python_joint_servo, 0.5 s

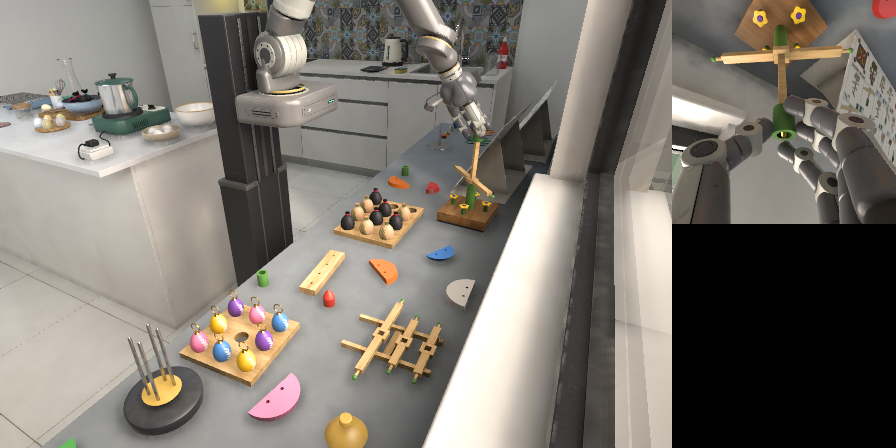R joints 6 26 24 125 -133 -5 26, 585 208 1094, 40 33 -85, -57 82 6, 24, tips 0 -24 176, 30 8 177, 0 23 179, -30 3 177. Torso joints 922. Base. Camera 840 -1044 1451, -45 76 -48, 87 49 -3
arm.servo_j([0.105, 0.449, 0.423, 2.179, -2.314, -0.087, 0.450])
arm.gripper.move(0.024)
arm.move_thumb(0.000, -0.024, 0.176)
arm.move_index(0.030, 0.008, 0.177)
arm.move_middle(0.000, 0.023, 0.179)
arm.move_ring(-0.030, 0.003, 0.177)
torso.move(0.922)
base.move(0.000, 0.000, 0.000)

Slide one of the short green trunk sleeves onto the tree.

arm.servo_j([0.142, 0.487, 0.465, 2.177, -2.320, -0.046, 0.413])
arm.gripper.move(0.008)
arm.move_thumb(0.000, -0.021, 0.175)
arm.move_index(0.030, 0.009, 0.177)
arm.move_middle(0.000, 0.018, 0.177)
arm.move_ring(-0.030, 0.004, 0.177)
